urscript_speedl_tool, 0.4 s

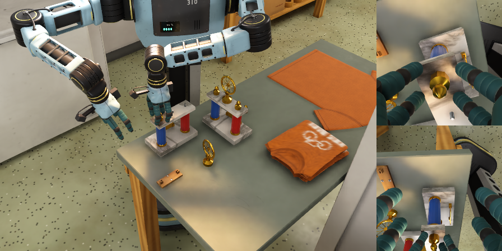R -221 792 880, 23 96 19, -62 -1 78, 76, tips 19 -46 131, 19 45 132, -19 45 131, -19 -45 131. L -95 829 963, 0 100 0, -37 0 93, 33, tips 19 24 131, 19 -25 131, -19 -24 131, -19 24 131. Base. Camera 985, 0 67 74, 100 0 0

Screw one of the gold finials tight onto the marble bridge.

speedl(in_tool([-0.029, -0.004, 0.080, -0.01, -0.40, -0.01]), a=5) # right
rq_move(46) # right
set_thumb([0.000, -0.015, 0.000]) # right
set_index([0.000, 0.017, 0.000]) # right
set_middle([0.000, 0.015, 0.000]) # right
set_ring([0.000, -0.017, 0.000]) # right
speedl(in_tool([0.000, 0.000, 0.001, -0.01, -0.01, -1.70]), a=5) # left
rq_move(181) # left
set_thumb([0.000, 0.000, 0.000]) # left
set_index([0.000, 0.000, 0.000]) # left
set_middle([0.000, 0.000, 0.000]) # left
set_ring([0.000, 0.000, 0.000]) # left
set_base([0.000, 0.000, 0.000])
